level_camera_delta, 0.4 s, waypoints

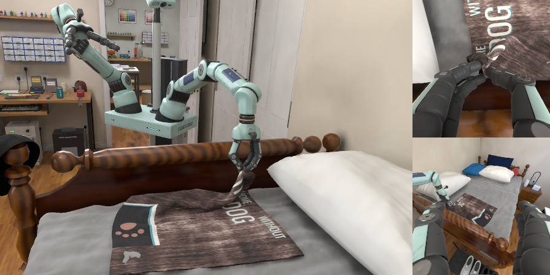R -428 76 1223, 63 39 -67, -73 0 -69, 152, tips 0 -92 177, 15 91 178, -15 91 178. L 181 499 1135, 4 100 -9, -96 1 -29, 2, tips 0 20 175, 15 -9 176, -15 0 177. Camera 1526, 2 32 95, 100 -5 0

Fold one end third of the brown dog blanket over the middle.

R500501500500501500500t500500500i500499500m500500500 L518542450486500493498t500478490i500515493m500519490
